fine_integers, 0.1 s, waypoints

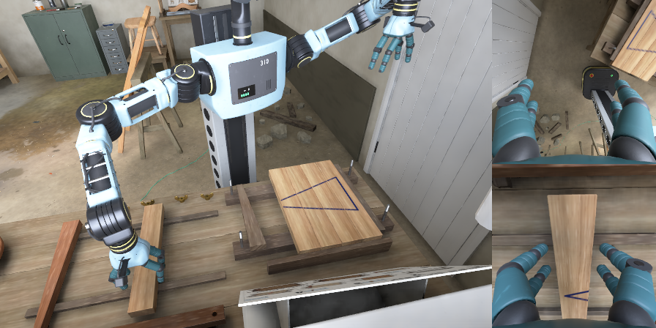R 415 -562 48, 0 1 -100, -39 -92 -1, 72, tips 19 -45 131, 19 44 131, -19 44 131, -19 -45 131. L 390 336 372, 0 0 -100, 0 -100 0, 112, tips 19 66 131, 19 -66 131, -19 -66 131, -19 66 131. Base. Camera 880 -508 676, -68 40 -62, 54 84 -6
41539,-56158,4825,-30712,6292,37,7244,1885,-4457,13094,1857,4408,13111,-1857,4412,13110,-1857,-4483,13097,38964,33620,37155,31413,11,-27,11170,1857,6610,13104,1857,-6611,13103,-1857,-6610,13103,-1857,6611,13102,0,0,0

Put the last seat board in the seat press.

41630,-56171,3752,-30756,6144,-66,7242,1884,-4501,13082,1857,4440,13110,-1857,4425,13106,-1857,-4475,13103,38939,33692,37136,31408,12,-12,11170,1857,6610,13104,1857,-6610,13103,-1857,-6610,13103,-1857,6611,13102,22,-1,6
